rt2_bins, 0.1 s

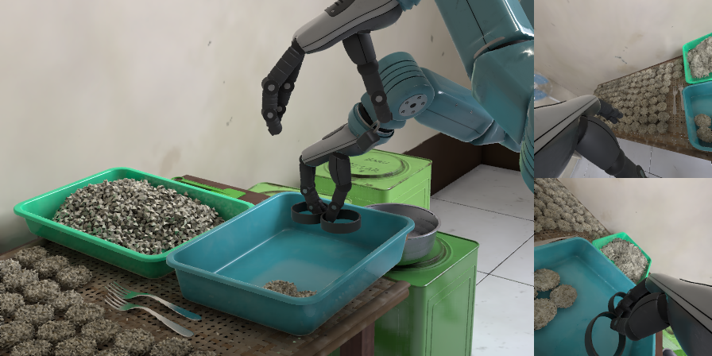R 528 -186 567, 1 0 -100, 72 -69 0, 2, tips 16 39 124, 21 55 125, 5 56 125. L 577 84 790, 0 0 -100, -100 0 0, 96, tips 15 12 123, 21 -106 124, 4 -106 125. Camera 756 968 1055, -12 -93 -35, -99 13 -2

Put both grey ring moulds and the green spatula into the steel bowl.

0 120 112 129 127 127 133 254 128 128 128 128 128 128 128 128 128 128 128 128 128 128 128 0 128 128 128 128 128 128 128 128 128
